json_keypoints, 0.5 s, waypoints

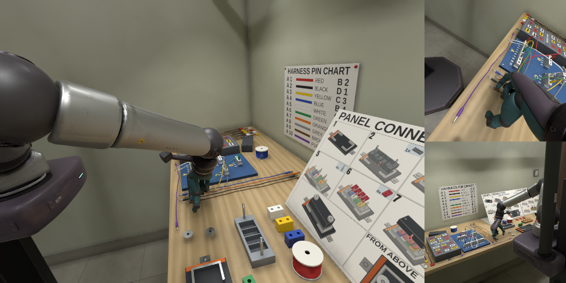R 467 23 15, -21 -21 -95, -8 98 -20, 40, tips 15 10 119, 15 85 119, 6 44 74, -10 41 66, -21 39 59. Base. Camera 482 -495 405, 13 93 -35, 98 -18 -12
{"arm": {"points": [492.2, 49.1, 130.0, 469.8, -5.6, 21.5, 465.1, 52.6, 9.4], "thumb": [15.0, 9.6, 118.5], "index": [14.9, 84.8, 118.6], "middle": [5.9, 43.7, 74.2], "ring": [-10.1, 40.6, 66.0], "little": [-21.3, 39.0, 59.3]}, "base": [0.0, 0.0, 0.000]}

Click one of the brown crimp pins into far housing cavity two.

{"arm": {"points": [492.9, 35.8, 114.2, 473.7, 5.4, -1.0, 467.5, 28.6, -3.5], "thumb": [16.5, 32.6, 112.4], "index": [16.9, 61.5, 113.8], "middle": [6.1, 43.9, 69.5], "ring": [-10.0, 40.3, 61.3], "little": [-20.5, 40.1, 54.9]}, "base": [0.0, -0.1, 0.000]}
